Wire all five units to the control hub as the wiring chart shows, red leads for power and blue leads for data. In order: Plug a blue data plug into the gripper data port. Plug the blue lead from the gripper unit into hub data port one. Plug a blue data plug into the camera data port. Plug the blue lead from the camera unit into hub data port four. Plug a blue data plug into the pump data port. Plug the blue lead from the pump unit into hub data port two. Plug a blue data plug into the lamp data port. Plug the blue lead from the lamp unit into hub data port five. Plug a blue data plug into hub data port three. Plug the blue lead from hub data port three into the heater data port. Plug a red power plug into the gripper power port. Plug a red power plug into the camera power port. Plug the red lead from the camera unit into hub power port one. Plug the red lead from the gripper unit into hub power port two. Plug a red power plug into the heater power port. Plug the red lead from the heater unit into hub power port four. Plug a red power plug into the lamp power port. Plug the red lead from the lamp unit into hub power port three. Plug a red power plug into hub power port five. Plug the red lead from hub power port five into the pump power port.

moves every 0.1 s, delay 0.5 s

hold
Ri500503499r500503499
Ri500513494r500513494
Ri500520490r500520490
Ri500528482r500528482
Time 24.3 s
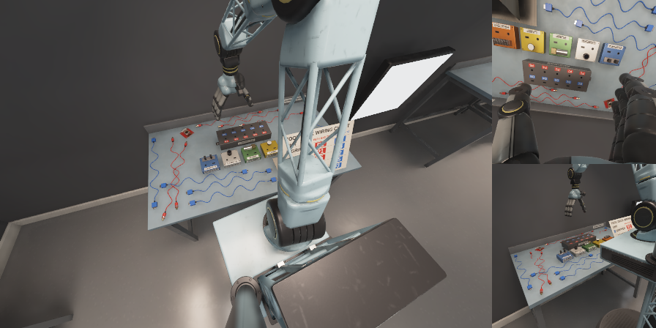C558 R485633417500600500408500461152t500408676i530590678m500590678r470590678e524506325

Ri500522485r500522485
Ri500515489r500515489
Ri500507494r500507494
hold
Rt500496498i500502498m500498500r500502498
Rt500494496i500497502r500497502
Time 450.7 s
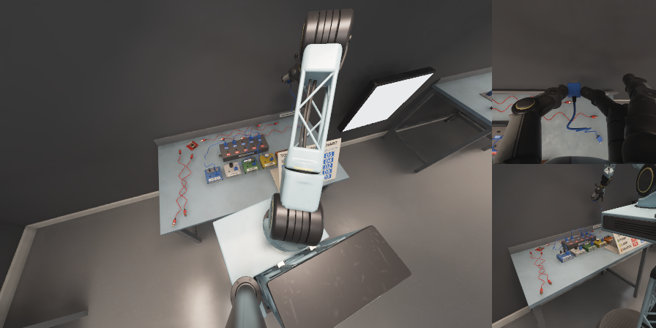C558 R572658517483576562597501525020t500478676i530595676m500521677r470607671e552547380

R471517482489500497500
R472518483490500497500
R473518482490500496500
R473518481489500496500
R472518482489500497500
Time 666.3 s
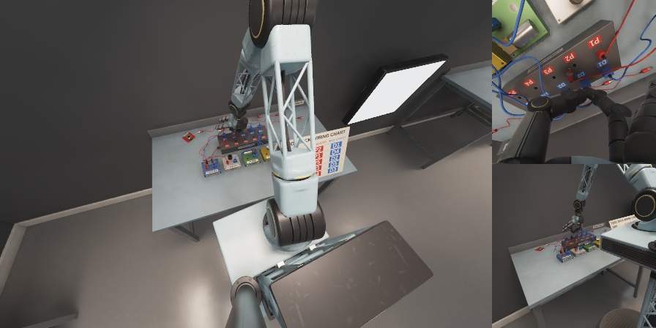C558 R486695438492596528405484527000t500511663i530626655m500525678r470626655e518530365

R499500504491496498500
R500501502495497499500
hold
hold
hold
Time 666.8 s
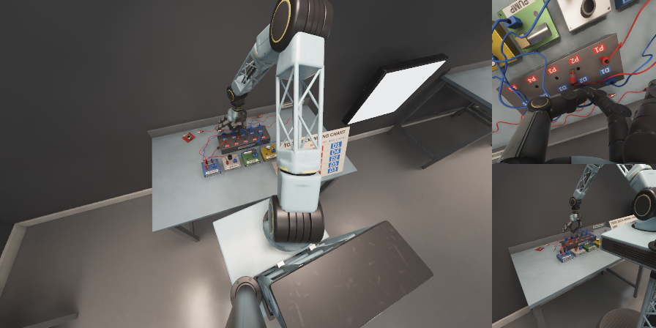C558 R486695440496600503402496517000t500511663i530626655m500525678r470626655e532539375

R500500500
Rt500494505m500503501
Rt500471517m500522506
Rt500431522i500499501m500540505r500499501
Rt500416513m500556499
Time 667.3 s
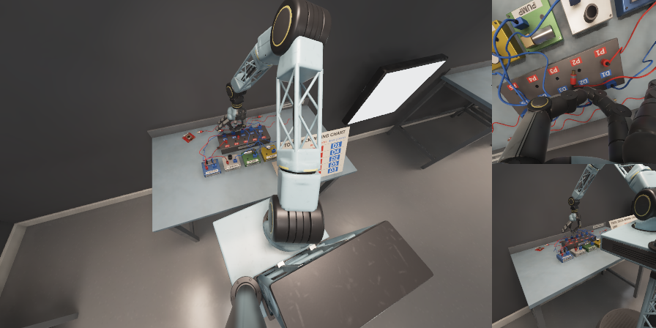C558 R487695441498600495401499513000t500511663i530626655m500525678r470626655e534543378

Rt500429502m500547494
Rt500452492i500499501m500529494r500499501
Rt500472492
Rt500482494
Rt500492497m500500499
Rt500501498m500496500
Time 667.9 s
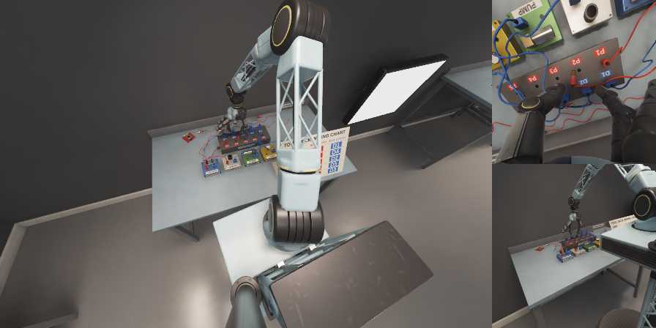C558 R487695441498600495401499513079t500459685i530626656m500561684r470626656e534543378

R500501500t500507499m500493500
R500503500t500509499m500491500
R500503500t500510499m500490500
R500504500t500510500m500489500
R500504500t500508500m500489500
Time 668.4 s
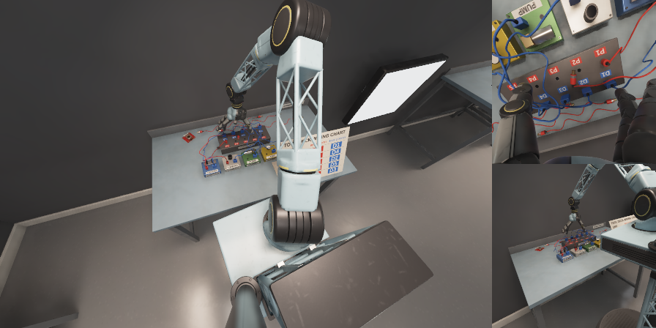C558 R487695441498600495401499513152t500408677i530625657m500590678r470625657e534543378

R500505500t500506500m500489500
R500504500t500506500m500489500
R500504500t500506500m500489500
R500505500t500507500m500489500
R500505500t500508500m500489500
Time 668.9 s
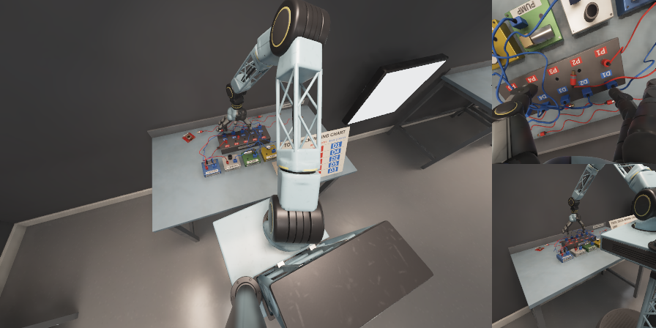C558 R487696441498600495401499513135t500420676i530625657m500578678r470625657e533543379

R500505499t500509500m500489500
R500504499t500509500m500488497
R500505499t500509499m500488491
R500505500t500509499m500488487
R500504500t500509499m500490485
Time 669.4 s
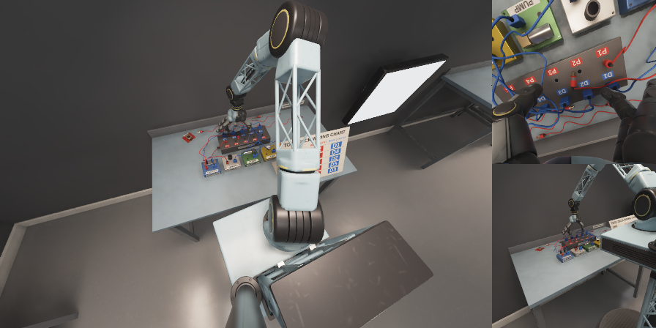C558 R487699441498600495401499513106t500430677i530625657m500559678r470625657e533545380

R500504501t500509500m500491490
R500505501t500510496m500490494
R500506500t500511491m500491498
R500506500t500512486m500494499
R500507500t500511485m500496500
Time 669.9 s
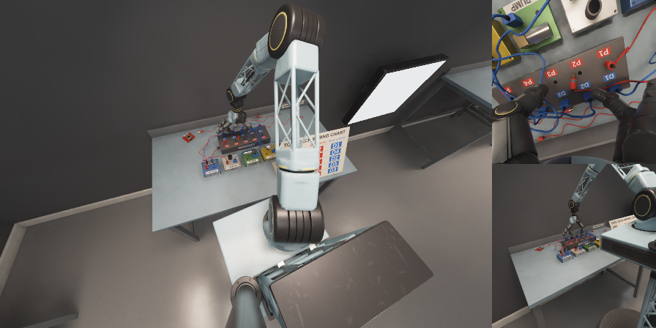C558 R486701441498600495401499513078t500440676i530625657m500542673r470625657e532546381

R500508500t500510489
R501508500t500508495
R501507500t500507499
R500507500t500506501
R499506500t500497503
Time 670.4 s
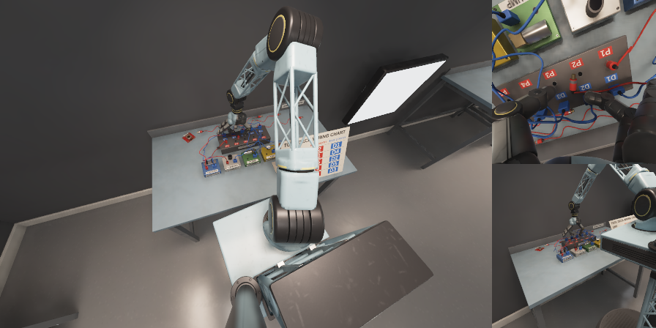C558 R486704441498600495401499513046t500458668i530625657m500527660r470625657e532548382

R499505500t500503500
R500503500
Rt500504499
hold
hold
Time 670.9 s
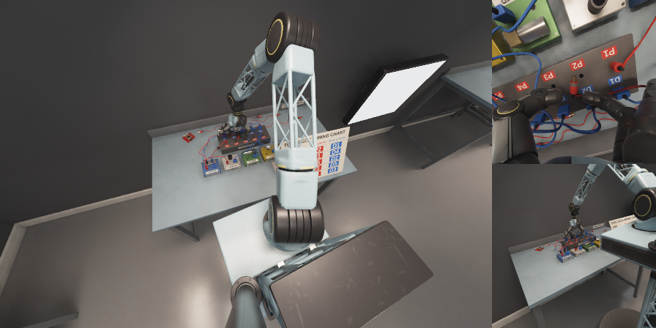C558 R487709441498600495401499513031t500470657i530625657m500525660r470625657e531551384

R500502499
R500505499
R500507500
R500508500
R500508500
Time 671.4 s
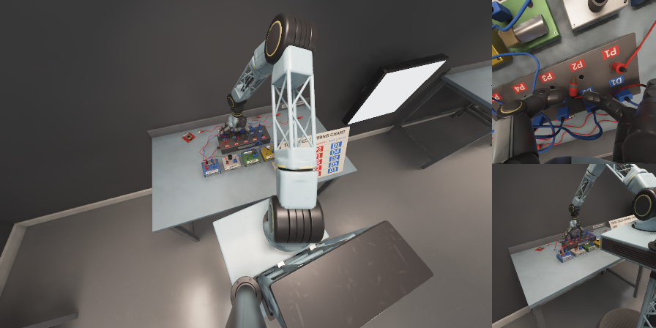C558 R487710441498600495401499513028t500473658i530625657m500525660r470625657e531552385

R500508500
R500507500
R500505500
hold
R500501500
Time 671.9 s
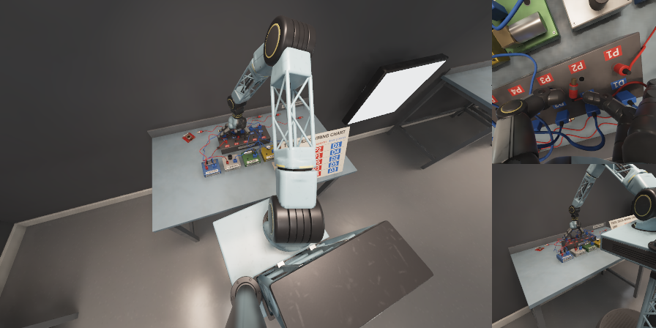C558 R486713441498600495401499513028t500473658i530625657m500525660r470625657e530553386

hold
hold
hold
hold
R500501500
R500502500
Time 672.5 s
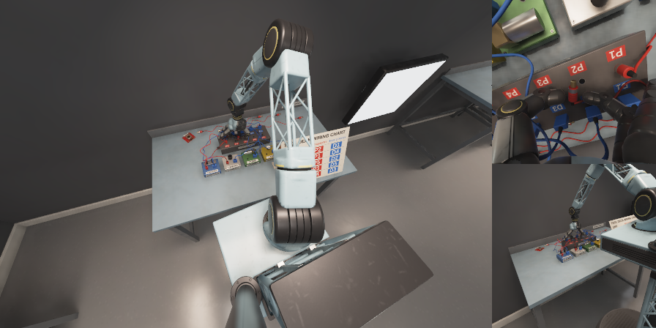C558 R486716441498600495401499513028t500473658i530625657m500525660r470625657e530555387

hold
R501501500
R501501500
R500502500
R500502500
R500502500
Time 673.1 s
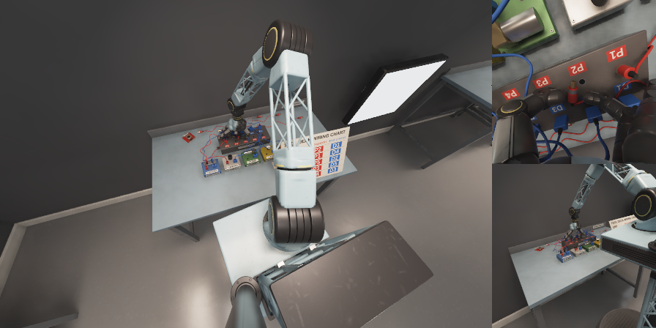C558 R486716441498600495401499513028t500473658i530625657m500525660r470625657e529556388

R500502499
hold
R500500500i500499500
hold
hold
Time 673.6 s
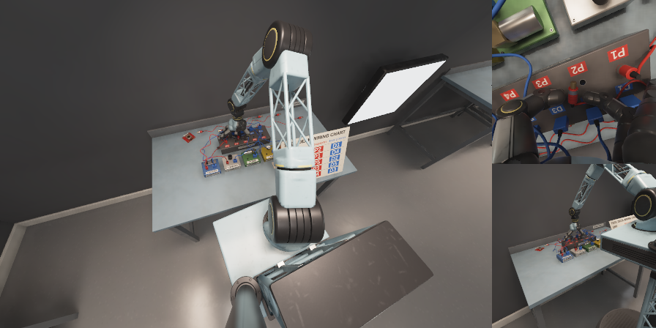C558 R486717441498600495401499513028t500473658i530625657m500525660r470625657e529556388

hold
hold
hold
Ri500500501
hold
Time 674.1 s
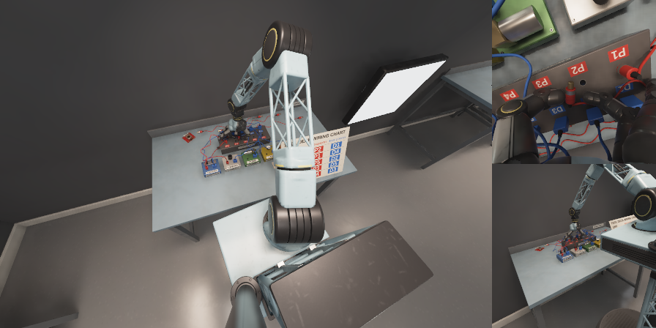C558 R486718441498600495401499513028t500474658i530624657m500525660r470625657e529556388

Rt500499500i500500501
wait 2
Ri500501499
hold
Rt500503500i500501499m500497500
Rt500505500m500495500
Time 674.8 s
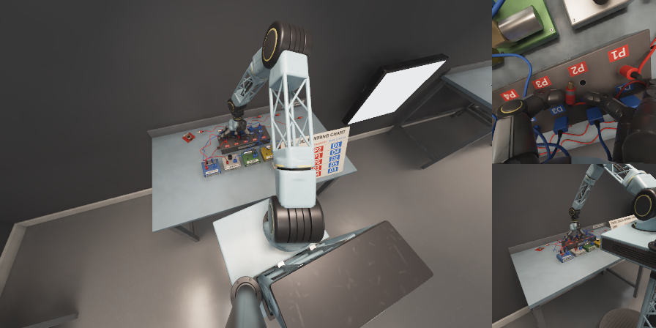C558 R486718441498600495401499513028t500474658i530625656m500525660r470625657e529556388

R500501500
Rt500504500m500495500
Rm500495500
Rt500503500m500495500
Rt500503500m500495500
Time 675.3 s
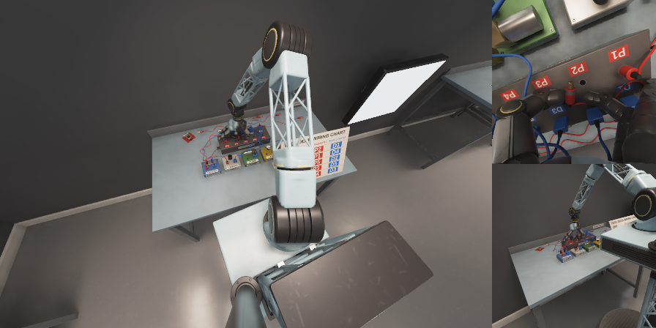C558 R486718441498600495401499513028t500473658i530624658m500525660r470625657e529556388

Rt500499500m500499500
Rt500502499i500499500m500495498r500498501
Rt500505498i500496503m500491496r500494505
R500501499t500506497i500492506m500490495r500493506
Ri500492506r500492506
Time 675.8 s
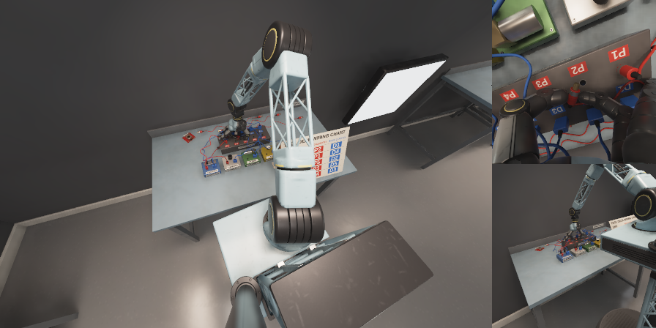C558 R486718441498600495401499513015t500478658i530623658m500517660r470625657e529556388

Rt500506498i500492506m500491496r500492506
Rt500506498r500492506
Ri500494504r500492505
Rm500490495r500492505
R500500500500500499500t500506497r500492505
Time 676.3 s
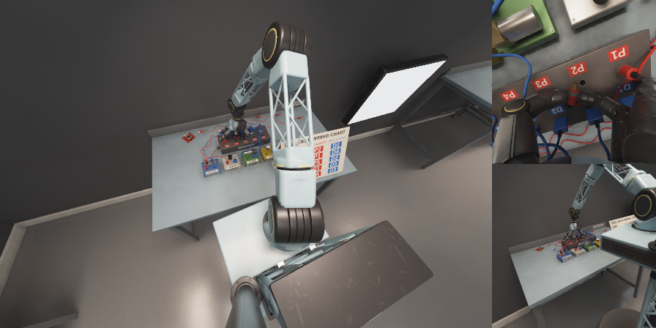C558 R486718441498600495401499513012t500479657i530618663m500514660r470620661e529556388

R501500500499500498500r500492505
R502499500499500497500i500498501r500492505
R502496499r500492505
R501494499
R501492500i500502499r500492505
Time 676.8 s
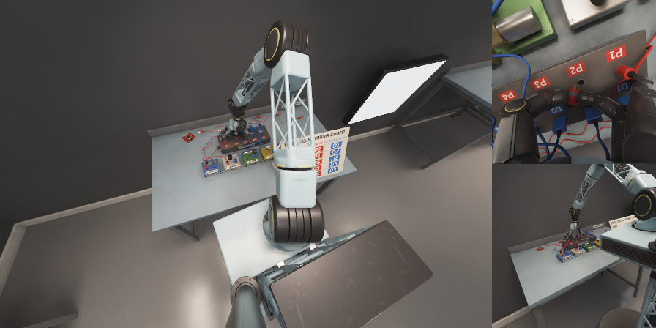C558 R486717441496600496401497513011t500480657i530612668m500514660r470613666e531556388

R499489501r500491504
R499487500
R500488500r500495502
R500494500
hold
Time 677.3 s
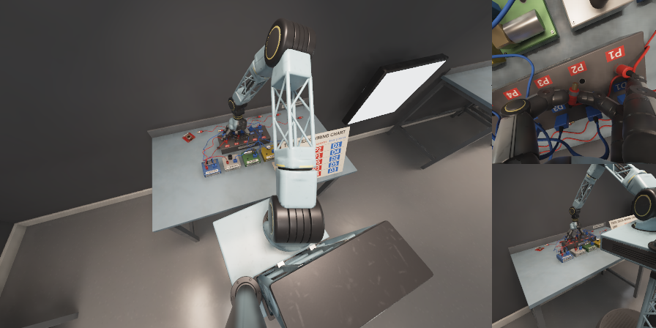C558 R487715441497600495401498513011t500480657i530605672m500514660r470606670e531555387

hold
hold
R500494500
R500487500
R500480500
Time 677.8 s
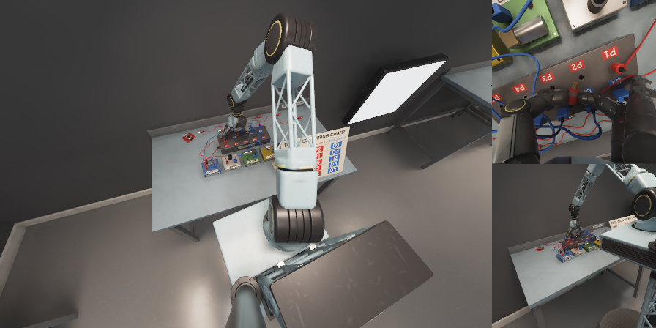C558 R486710441498600495401499513011t500480657i530608671m500514660r470596675e531552385

R500475500
R498473499500501500500
R495474498500502500500
R490479496499505499500
R483484495499508499500
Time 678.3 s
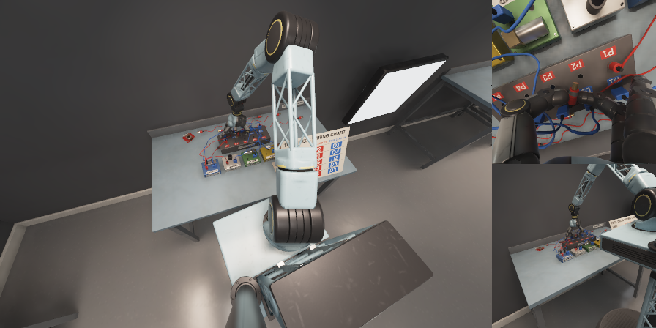C558 R486708441498600495401499513011t500480657i530608671m500514660r470595676e531550384

R476490492500511500500
R473494490500512500500
R472495489500513499500
R471496490500514499500
R470497490500514500500
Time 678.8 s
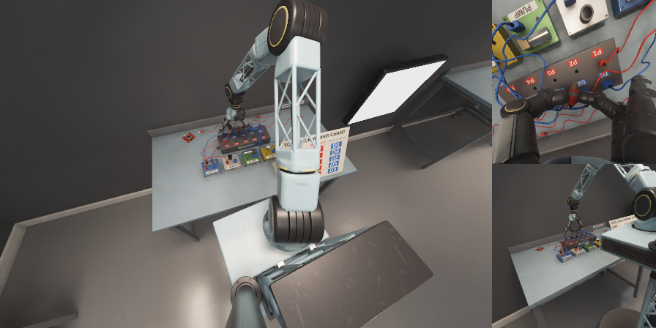C558 R484694440498600495401499517011t500480657i530608671m500514660r470595676e531542378

R471497490500513500500
R471496490500513500500
R470496490500514500500
R470496490500514500500
R471496490500513500500
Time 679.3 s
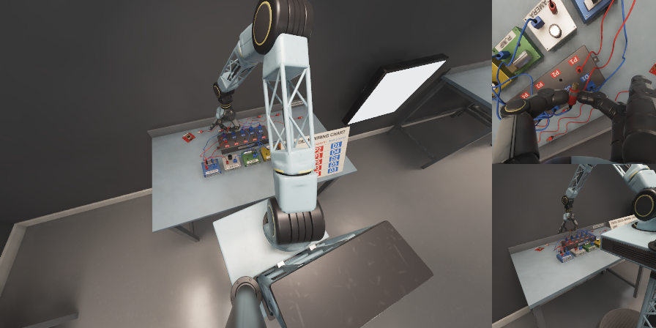C558 R470691435498600495408500539011t500480657i530608671m500514660r470595676e520539374

R471496490501513500500
R471497489501513500500
R471499489500513500500
R472502490500513500500
R473506490500512499500
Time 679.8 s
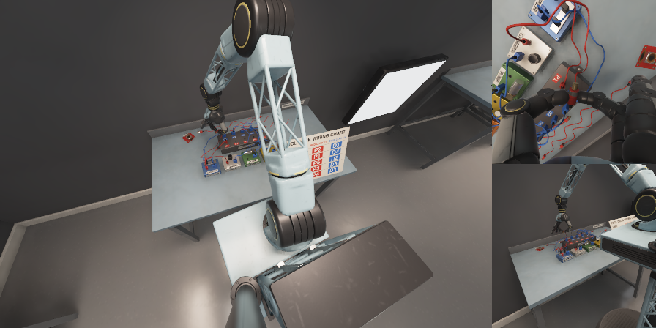C558 R454689430497600496421500561011t500480657i530608671m500514660r470595676e508538370

R473509490500511500500
R472512491500511500500
R474513491501511500500
R474514490501510500500e478511498
R474514491500510500500
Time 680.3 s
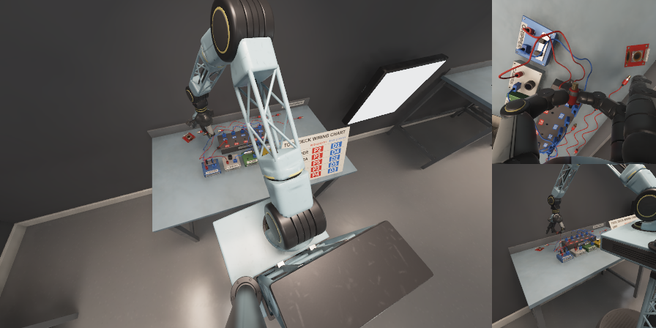C558 R440688426497600497436500577011t500480657i530608670m500514660r470595676e496538366

R474514491500510500500
R475515490500510500500
R474513489501511500500
R475514490501511500500
R474513491501510500500
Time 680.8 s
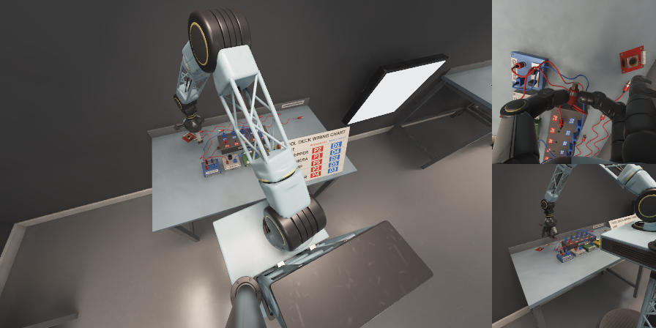C558 R426694420497600498454501589011t500480657i530608670m500514660r470595676e484543364

R474514490500510500500
R474514490500510500500
R474514491501510500500
R474514490501511500500
R474514490500511500500
